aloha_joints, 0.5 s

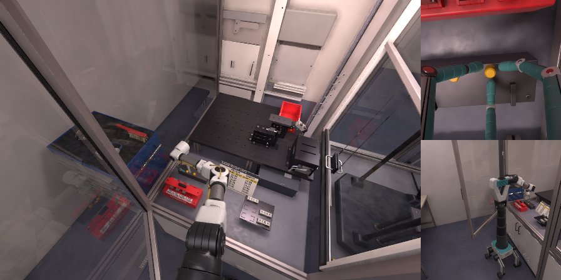R joints -10 60 9 68 63 -77 24, 292 -771 82, -1 0 -100, 67 -75 -1, 28, tips 0 -20 200, 18 10 199, -18 11 200. Torso joints 491. Base. Head -80 49. Camera -13 -91 1293, 11 -64 -76, -99 -17 0
[-0.179, 1.051, 0.158, 1.186, 1.100, -1.347, 0.422, 0.16, 0.000, -0.020, 0.200, 0.018, 0.010, 0.199, -0.018, 0.011, 0.200, 0.491, 0.000, 0.000, 0.000, -1.399, 0.852]

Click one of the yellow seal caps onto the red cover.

[-0.171, 1.044, 0.147, 1.174, 1.094, -1.336, 0.417, 0.11, 0.000, -0.015, 0.200, 0.014, 0.008, 0.199, -0.013, 0.008, 0.200, 0.491, 0.000, 0.000, 0.000, -1.397, 0.852]
